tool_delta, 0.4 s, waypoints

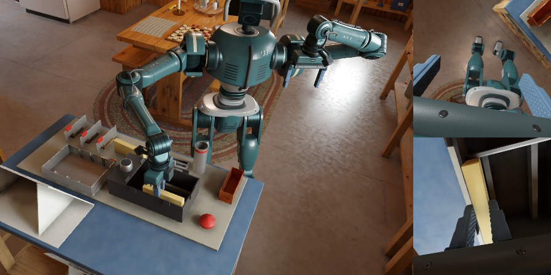R -82 860 711, 0 100 0, 37 0 93, 20. L 396 582 1007, 0 100 0, -99 0 -14, 110. Base. Camera 1000, 6 65 76, 100 -9 0

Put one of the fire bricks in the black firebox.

R500500509500500500481 L500500500 B500500500
